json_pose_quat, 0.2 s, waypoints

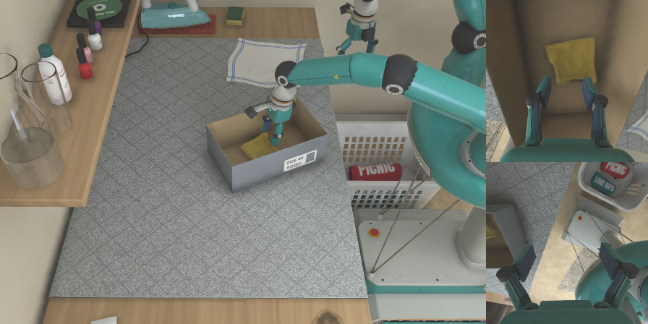R 391 -201 229, 0 0 -100, -90 -43 0, 96. L 650 -3 97, 16 -4 -99, 41 -91 11, 49. Camera 738 1081 1151, 0 -68 -74, -100 0 1
{"right": {"position": [0.391, -0.201, 0.229], "rotation": [0.000, -0.846, 0.534, 0.001], "gripper": 0.096}, "left": {"position": [0.650, -0.003, 0.097], "rotation": [0.038, 0.974, 0.214, 0.072], "gripper": 0.049}}

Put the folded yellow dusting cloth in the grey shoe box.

{"left": {"position": [0.650, -0.003, 0.103]}}
